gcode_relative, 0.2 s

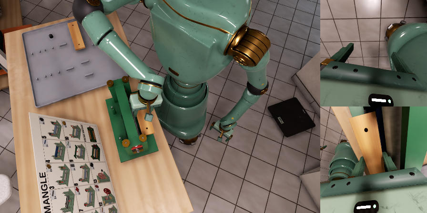R 422 45 957, 17 -11 -98, 82 -53 21, 50. L 75 344 423, 1 1 -100, 0 -100 -1, 110. Base. Camera 645 316 1765, -32 -26 -91, -64 77 1

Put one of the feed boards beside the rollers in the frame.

T1 G91 G1 X1.6 Y-1.1 Z-4.8 A0.0 B0.0 C0.0 S43.4
